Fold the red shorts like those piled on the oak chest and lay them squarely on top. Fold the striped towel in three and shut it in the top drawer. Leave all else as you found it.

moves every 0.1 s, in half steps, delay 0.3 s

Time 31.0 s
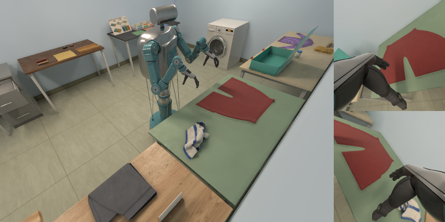C542 R533677526500600500591500459096t515488623i521606624m504606625e466685530 L587673595500600500409500541096t515512623i521394624m504394625e548677652

hold
R493500477500508500500
R480500439500522500500
R470500414500530500500
R470500410500532500500
R472500410500532500500
R470500410498532500500
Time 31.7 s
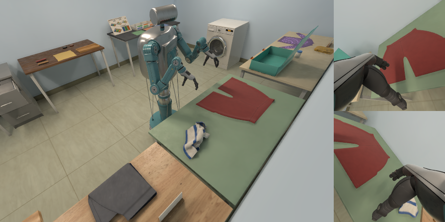C542 R530677515500600500585500447096t515488623i521606624m504606625e463684528 L587673595500600500409500541096t515512623i521394624m504394625e548677652

R468500411498532500500
R470500410498532500500
R472502410498532500500
R470502410500532500500
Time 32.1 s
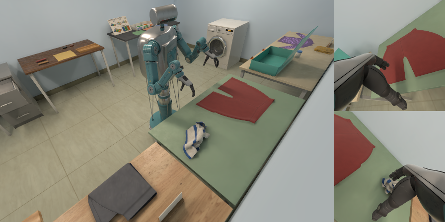C542 R523677496500600501570500429096t515488623i521606624m504606625e459682524 L587673595500600500409500541096t515512623i521394624m504394625e548677652

R461500417500532500500
R448498426498530500500
R440496432498528500500
R437494430498528500500
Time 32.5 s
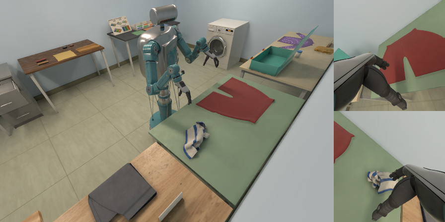C542 R516678477500600501551501414096t515488623i521606624m504606625e457680520 L587673595500600500409500541096t515512623i521394624m504394625e548677652

R437496430498528500500
R439496430498528500500
R440496432500528500500
R440496432500528500500
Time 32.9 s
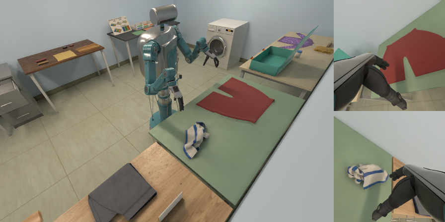C542 R502677462500600500532500405096t515488623i521606624m504606625e453678517 L587673595500600500409500541096t515512623i521394624m504394625e548677652

R439496430498528500500
R439496430498528502500
R439496430498528502500
R439496430498528500500
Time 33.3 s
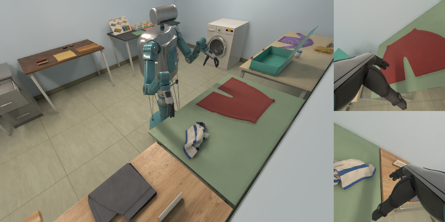C542 R489676447501600501512500401096t515488623i521606624m504606625e450675513 L587673595500600500409500541096t515512623i521394624m504394625e548677652

R435494439498526500500
R427492451500524500500
R423490458498524500500
R419492461498524500500
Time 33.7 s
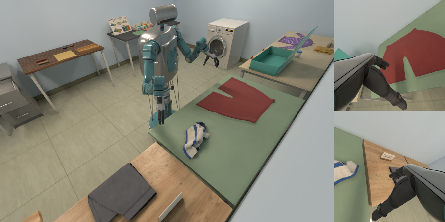C542 R475675432500600501491501400096t515488623i521606624m504606625e449669507 L587673595500600500409500541096t515512623i521394624m504394625e548677652

R420494463500522500500
R420492463500522502500
R422492462498524502500
R422492462498524500500
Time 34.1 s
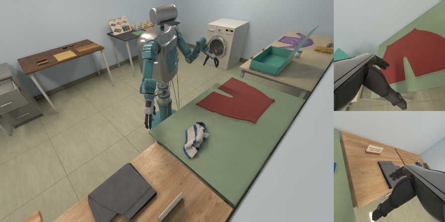C542 R458673423501600501474501403096t515488623i521606624m504606625e445665504 L587673595500600500409500541096t515512623i521394624m504394625e548677652

R419492461498524500500
R419492461498524500500
R419492461500522502500
R421492460500522502500
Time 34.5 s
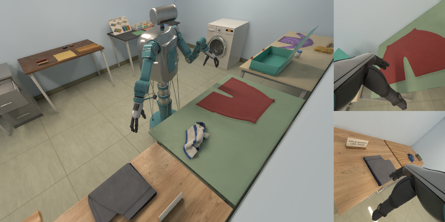C542 R441672415501600500457501410096t515488623i521606624m504606625e442659500 L587673595500600500409500541096t515512623i521394624m504394625e548677652

R442492472498518500500
R475496487
hold
R500500500
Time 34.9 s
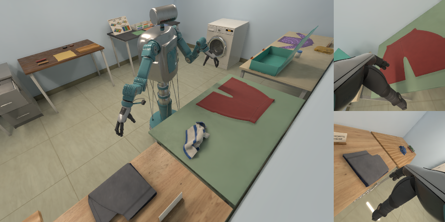C542 R425670408501600501444501417096t515488623i521606624m504606625e439650495 L587673595500600500409500541096t515512623i521394624m504394625e548677652

Lm500501500
R525502509500492500500t500506501i500494501m500494500 L498500498500508500500t500494501i500506501m500506500e507498511
R561506523500478500500t500511501i500489501m500488500 L498504498500520500500t500489501i500511501m500512500e516496527
R585508532500470502500t500511501i500488501m500488500e507544523 L498506498500528500500t500488501i500512501m500512500e522492536
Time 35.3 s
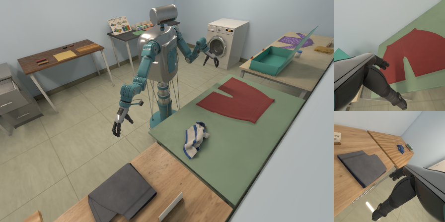C542 R424670407500600500443500418096t515488623i521606624m504606625e439649495 L587673595500600500409500541096t515512623i521394624m504394625e548677652

R592510535500468500500t500512500i500488500m500488500 L495504497500530500500t500487500i500512500m500512500e525490539
R591510533500466500500t500512500i500489500m500488500 L495502497498530500500t500488500i500511500m500512500e525486539
R589510531502466500500t500512500i500489500m500488500 L495504497498530500500t500488500i500511500m500512500e525486539
R591508533502468500500t500505500i500498500m500499500 L495506497500528500500t500495500i500502500m500502500
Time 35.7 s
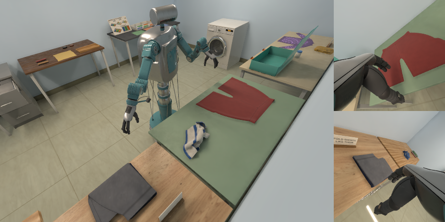C542 R440671413500600500460499408077t515501624i521592626m504593625e441657499 L586674594500600500418500557076t515499624i521408626m504408625e553675659

R591508533502468498500t500514499i500492499m500496499 L495504497500528500500t500486499i500507499m500504499
R589508533500466498500t500503500i500497500m500497500 L495504497500530502500t500498500i500503500m500503500
R589508533500466500500t500507500i500494500m500495500 L495506497498530502500t500492500i500507500m500505500e506494519
R589508533502468500500t500497500i500501500m500498500 L497504497498530500500t500504500i500499500m500501500
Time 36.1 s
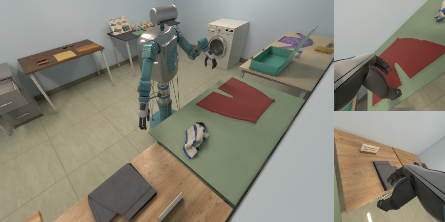C542 R460673420499600500483500401057t515512624i521583625m504585625e444663503 L585675594501600500432500573055t515487624i521417625m504416625e556673665

R589506533502468498500t500497500 L497504497500530500500i500499500
R591508533502468498500 L495506497500528500500
R591506531500468500500 L495506497500528500500
R591506533500468500500 L495506497500530500500
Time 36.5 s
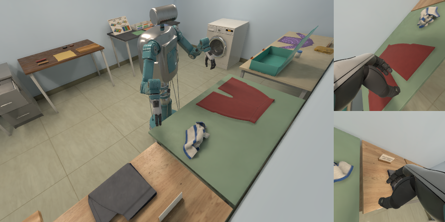C542 R479675427499600500508500400050t515515624i521579625m504580625e449667505 L584676593500600500450500587050t515485624i521421625m504420625e558672668

R591508533500466498500 L495504497500530500500
R591510533500466498500 L495506497500530500500
R589508533500468500500 L495504497498530500500
R584508536502468500500 L491504496500528502500
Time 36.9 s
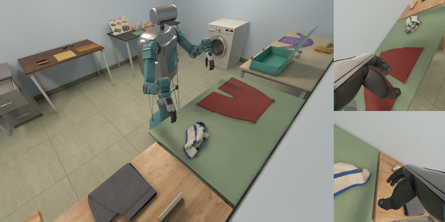C542 R499676434499600499532500405052t515514624i521580625m504580625e455668505 L583677592500600500470500596052t515487624i521420625m504419625e559671670

R577506540502464498500 L483504496500526500500
R571504541500464498500 L477506497500526500500
R571504543500464500500 L475506497500528500500
R572506545500464500500 L477504497500528500500
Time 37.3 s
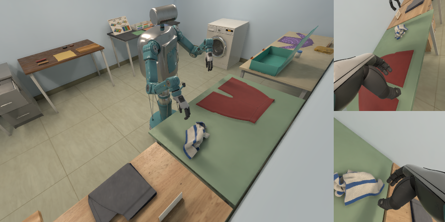C542 R517678442499600500555500416052t515514624i521580625m504580625e461668505 L581678591500600500491500600052t515487624i521420625m504419625e560670670

R571506543500464498500 L477504497500526502500
R569506544502464498500 L475504497500526502500
R571504543502464500500 L475504497500526500500
R571504543500464500500 L477504497500526500500
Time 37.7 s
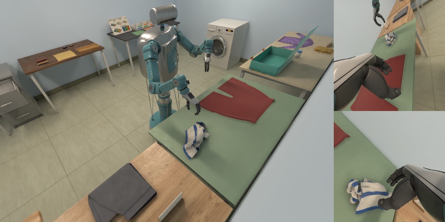C542 R533679451500600499575500434052t515514624i521580625m504580625e467668506 L575679591500600500512500599052t515487624i521420625m504419625e561669670

R571504543500464500500 L477504497500526500500
R571504543500466498500 L477504497500528500500
R571504543500466498500 L475504497500528500500
R571506543502464500500 L477504497500526500500
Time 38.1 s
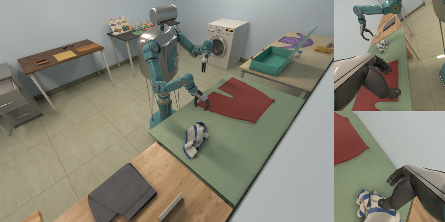C542 R548680461499600499590500456052t515514624i521580625m504580625e475666506 L570680590500600500531500595052t515487624i521420625m504419625e561669669

R571504543502464500500 L477506497500526502500
R571504543500464498500 L477506497500526502500
R569504544500464498500 L477504497500526500500
R571504543500464500500 L477504497500526500500
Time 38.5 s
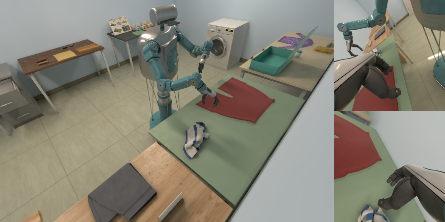C542 R564681470500600500598500482052t515514624i521580625m504580625e485662507 L565681590500600500550500587052t515487624i521420625m504419625e561668667

R571502543500464500500 L477504499500528500500
R571502543500466498500 L477504499500528500500e511488493
R573504543500466498500 L477504497500526500500e513486495
R554502531500474500500 L483502498500518500500e507492494
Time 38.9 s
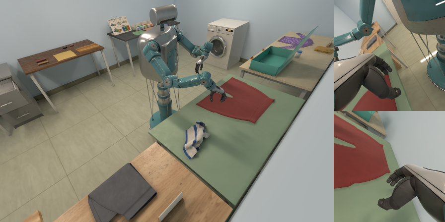C542 R579682479500600500600500509052t515514624i521580625m504580625e498655509 L560682589500600500566500575052t515487624i521420625m504419625e562668664

R524500515500488500500 L492502500
L496500501500502502500
hold
hold
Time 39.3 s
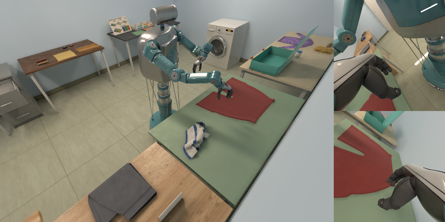C542 R590682486500600500596500527052t515514624i521580625m504580625e508646512 L556682589500600500576500565052t515487624i521420625m504419625e563666663

B502501500
B508505502
B515511503
B523517505
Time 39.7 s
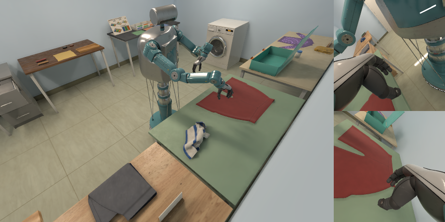C542 R590682486500600500596500527052t515514624i521580625m504580625e508646512 L556682589499600500576500565052t515487624i521420625m504419625e564666663

R504502501 B530522506
B536526508
B541529509
B546532510
